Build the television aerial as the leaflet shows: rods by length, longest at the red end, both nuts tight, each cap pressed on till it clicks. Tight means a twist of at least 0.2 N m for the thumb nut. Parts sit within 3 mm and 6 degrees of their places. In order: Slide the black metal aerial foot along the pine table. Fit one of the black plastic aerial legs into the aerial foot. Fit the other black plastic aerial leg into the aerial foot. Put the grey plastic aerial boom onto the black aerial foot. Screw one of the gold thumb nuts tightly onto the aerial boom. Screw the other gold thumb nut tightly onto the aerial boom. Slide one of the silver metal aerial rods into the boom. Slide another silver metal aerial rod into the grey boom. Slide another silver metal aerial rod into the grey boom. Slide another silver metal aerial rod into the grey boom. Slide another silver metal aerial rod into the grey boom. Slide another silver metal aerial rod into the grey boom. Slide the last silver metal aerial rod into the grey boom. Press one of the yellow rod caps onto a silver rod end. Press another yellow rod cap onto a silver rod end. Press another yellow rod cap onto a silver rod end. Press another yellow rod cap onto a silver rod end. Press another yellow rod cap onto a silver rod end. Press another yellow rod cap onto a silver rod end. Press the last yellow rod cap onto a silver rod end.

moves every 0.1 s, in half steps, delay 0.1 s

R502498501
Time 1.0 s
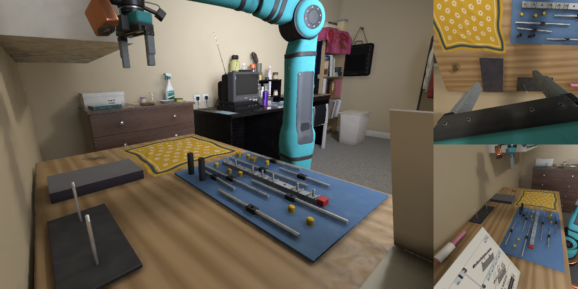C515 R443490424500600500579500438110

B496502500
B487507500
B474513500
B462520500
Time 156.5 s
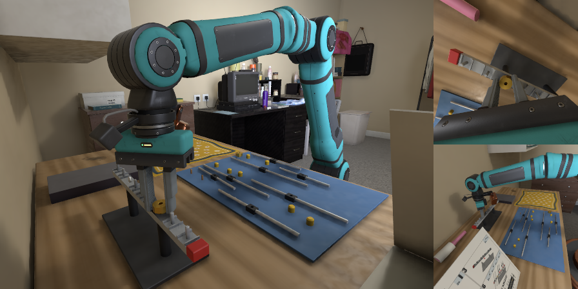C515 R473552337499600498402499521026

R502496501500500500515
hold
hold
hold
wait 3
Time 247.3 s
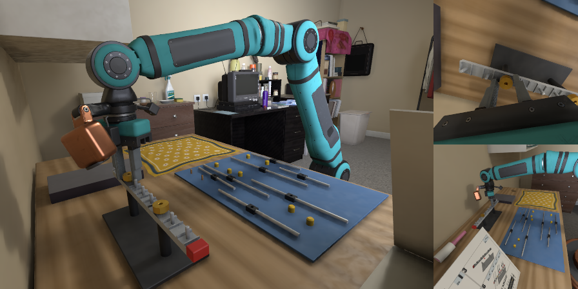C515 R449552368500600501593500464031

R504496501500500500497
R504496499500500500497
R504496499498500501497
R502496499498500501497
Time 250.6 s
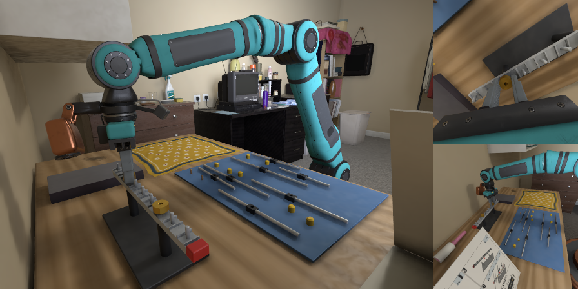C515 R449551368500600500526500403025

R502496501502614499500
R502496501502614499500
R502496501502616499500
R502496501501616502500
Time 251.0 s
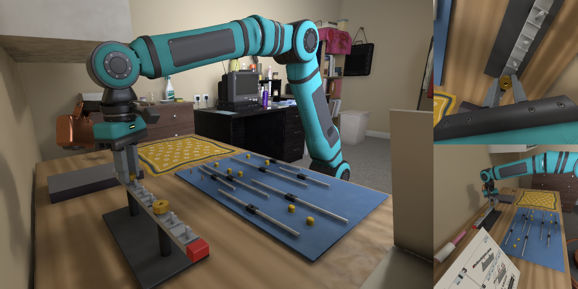C515 R449551368501600500467500406025

R504496501502616501500
R504496501502616501500
R504496499502616499500
R502496499500616500500
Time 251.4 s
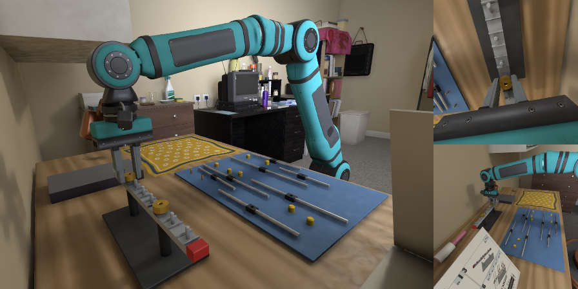C515 R448551368500600500419500441025

R502496499500614500500
R502496499500614500500
R502496499500614500500
R502496499500606500500
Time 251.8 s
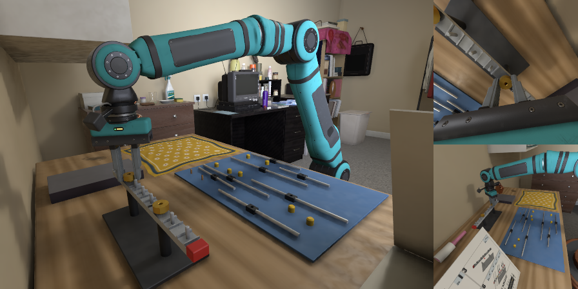C515 R448552368500600500400500496025

R502496499500576500500
hold
hold
R504496499500506500500
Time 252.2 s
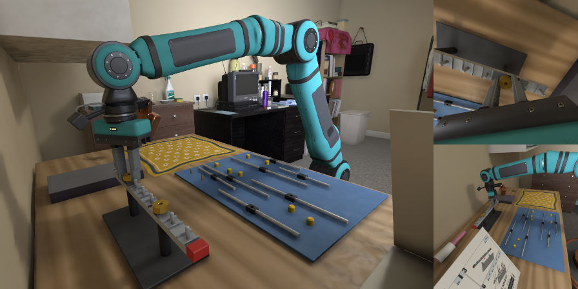C515 R448552368500600500406500535025

hold
hold
hold
R502496501500500500514
hold
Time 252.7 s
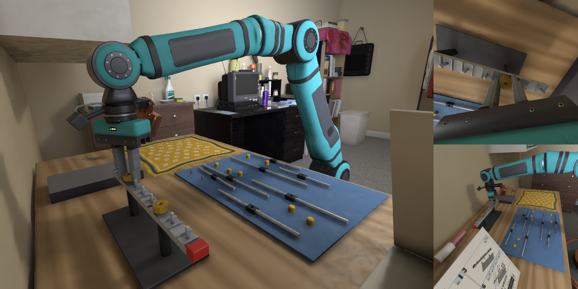C515 R448552368500600500407500537025

hold
hold
R502498499
hold
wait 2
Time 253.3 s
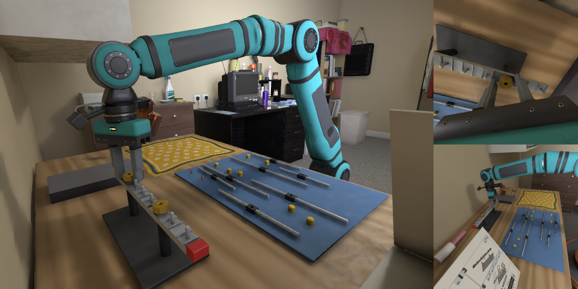C515 R449552368500600500407500537039

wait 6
R502496501500492500500
R502496501500470500500
R502496501500444500500
R502496501500424500500
R502498501500414500500
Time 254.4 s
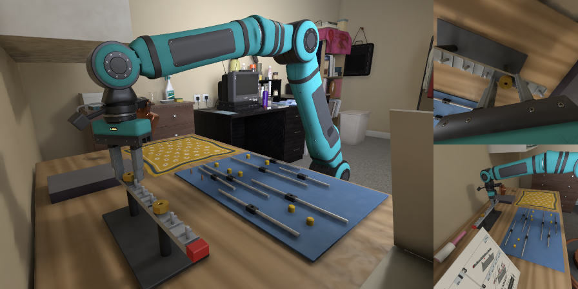C515 R448551368500600500404500526039

R502498499500412500500
R502498499498412501500
R502496499498412501500
R504496501498410501500
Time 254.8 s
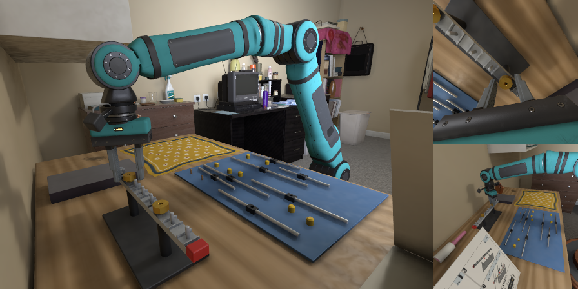C515 R448552368501600500402501482039

R504496501501410502500
R502496501501410502500
R502496501500410500500
R502496501500410500500
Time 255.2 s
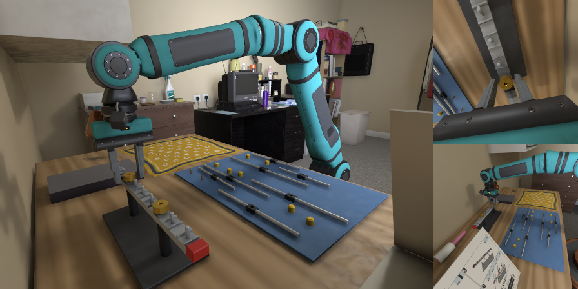C515 R449552368501600500420500440039

R502498499500412500500
R502498499498412501500
R502498499498412501500
R502496499498410501500
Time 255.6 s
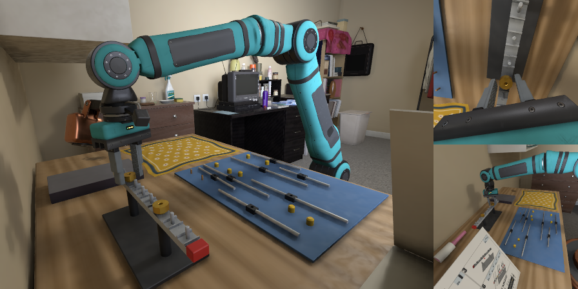C515 R449552368501600500456501410039

R502496501500410500500
R504496501500410500500
R504496501500410500500
R502496499500410500500
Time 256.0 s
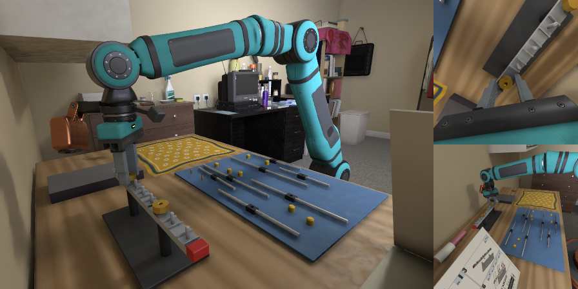C515 R449552368501600500501500400039

R502496499500410500500
R502498499500412500500
R502498501500412500500
R502498501498412501500
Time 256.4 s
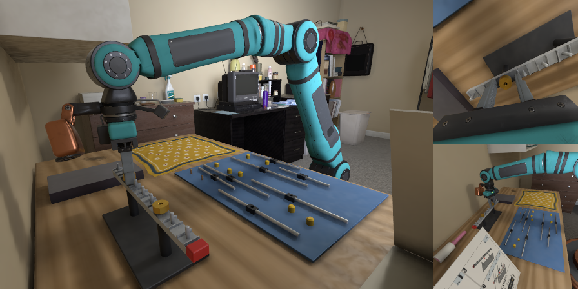C515 R449551368501600501546500411039

R502496501498410501500
R502496501500410500500
R502496501500418500500
R502496499500442500500
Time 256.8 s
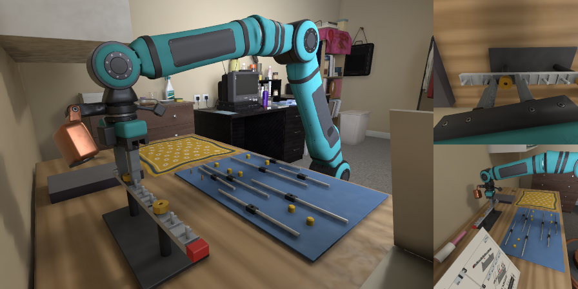C515 R449552368500600501581500441039

hold
hold
hold
R502498501
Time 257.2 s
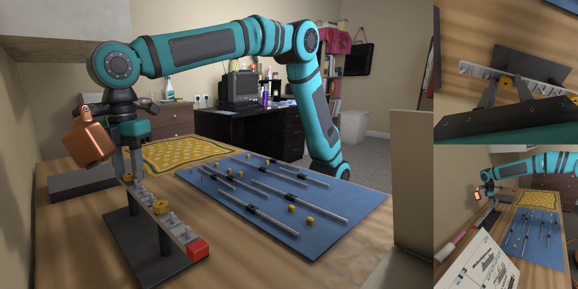C515 R449551368500600501593500463039

hold
R502498501500500500500
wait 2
R502496499500500500497
hold
R502496499500500500497
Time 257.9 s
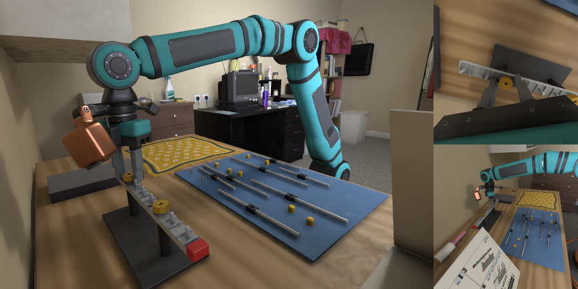C515 R449552368500600501593500463035

hold
R502496501500500500497
hold
R502496501500500500497
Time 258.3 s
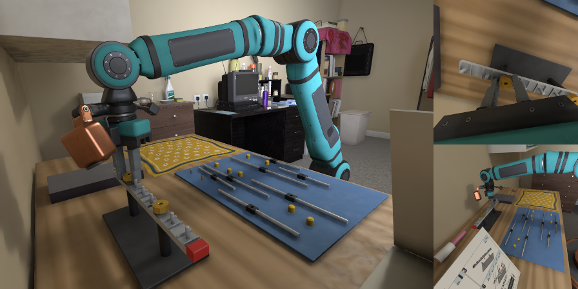C515 R449551368500600501593500463029

hold
R502498499500500500497
hold
R502498499500500500497
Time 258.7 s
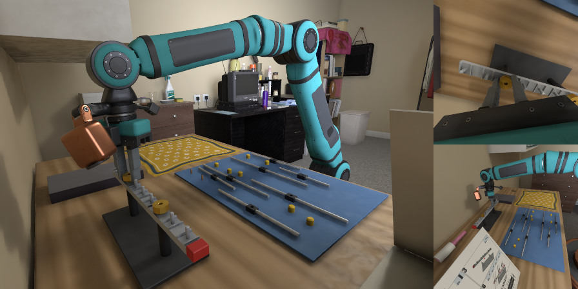C515 R449551368501600501593500463025

hold
hold
hold
R502498501500500500497
hold
hold
hold
hold
hold
hold
R504496499
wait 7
R502496501500510500500
R502496501500540500500
R502496501500572500500
R504496501501596502500
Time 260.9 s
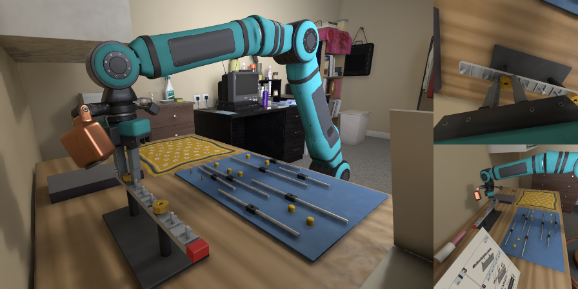C515 R449551368501600501591500459025

R504496499501608502500
R504496499501614502500
R502496499500616500500
R502496499500616500500
